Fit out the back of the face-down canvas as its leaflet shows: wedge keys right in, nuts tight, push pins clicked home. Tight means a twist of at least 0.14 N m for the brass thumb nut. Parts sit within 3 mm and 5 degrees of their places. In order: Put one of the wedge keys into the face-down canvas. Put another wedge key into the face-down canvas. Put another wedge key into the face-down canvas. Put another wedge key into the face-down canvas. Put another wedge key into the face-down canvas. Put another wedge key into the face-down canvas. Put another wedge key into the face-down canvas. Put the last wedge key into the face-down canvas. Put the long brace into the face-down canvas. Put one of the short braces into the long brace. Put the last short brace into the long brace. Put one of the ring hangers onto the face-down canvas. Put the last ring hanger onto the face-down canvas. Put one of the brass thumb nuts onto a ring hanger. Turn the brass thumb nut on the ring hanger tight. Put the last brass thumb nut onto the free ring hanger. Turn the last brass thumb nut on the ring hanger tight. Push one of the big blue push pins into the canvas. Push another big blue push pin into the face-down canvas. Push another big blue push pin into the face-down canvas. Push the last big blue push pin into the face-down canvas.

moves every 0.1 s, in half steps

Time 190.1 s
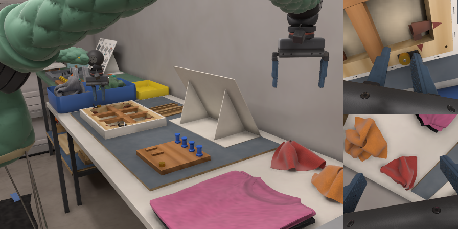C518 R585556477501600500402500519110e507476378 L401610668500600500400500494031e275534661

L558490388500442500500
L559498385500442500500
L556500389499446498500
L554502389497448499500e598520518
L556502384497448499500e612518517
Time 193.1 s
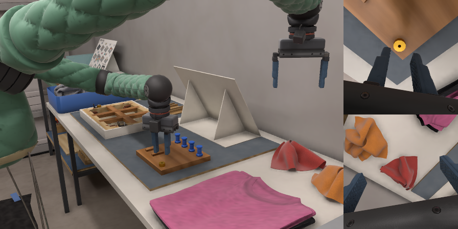C518 R585556477501600500402501518110e507475377 L487615506501600500590499457031e417574611

hold
L497510499500486500500
L497522499500470500500
L497530499500470500500
L496534501500478500500
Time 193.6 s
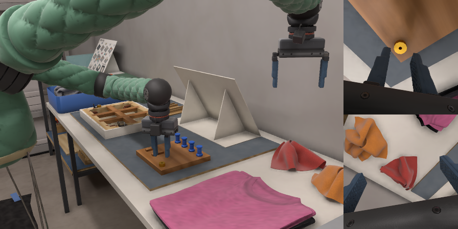C518 R585556477501600500402501519110e507476377 L487618506501600500596499472031e416578610

L496534501500488500500
L496532499
L497524499
L497514499
hold
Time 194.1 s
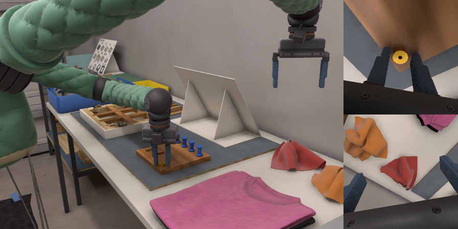C518 R586556477501600500402501518110e507476377 L487626505501600500597499477031e414582610

L496502501
L496500501500498500469
L498500501
L498500501500500500500
hold
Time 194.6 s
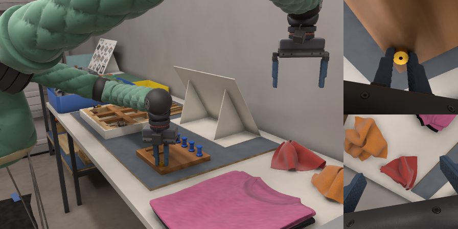C518 R585556477501600500402501518110e507476377 L487626506500600500597500478021e414582610

hold
L497500499
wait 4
L498492501
L495482504
L485462524500492500500
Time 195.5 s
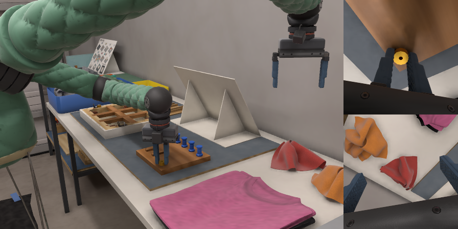C518 R585556477501600500402501518110e507476377 L487624506500600500597500477021e414581610

L473446550500484500500
L458442579500478500500
L449446595500476500500
L444462605500474500500
L442478612501472502500
